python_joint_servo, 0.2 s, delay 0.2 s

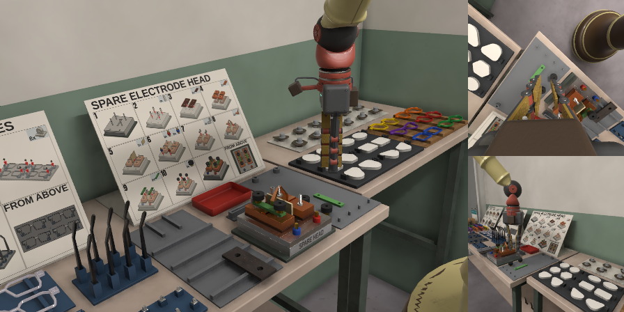R joints 5 21 32 85 0 42 107, 626 -48 940, -1 0 -100, -93 37 0, 22. Torso joints 259. Base. Camera -192 401 1342, 89 -25 -38, -29 -96 -5
arm.servo_j([0.081, 0.374, 0.555, 1.475, -0.005, 0.738, 1.871])
arm.gripper.move(0.022)
torso.move(0.259)
base.move(0.000, 0.000, 0.000)

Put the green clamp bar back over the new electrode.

arm.servo_j([0.113, 0.431, 0.571, 1.444, 0.000, 0.695, 2.481])
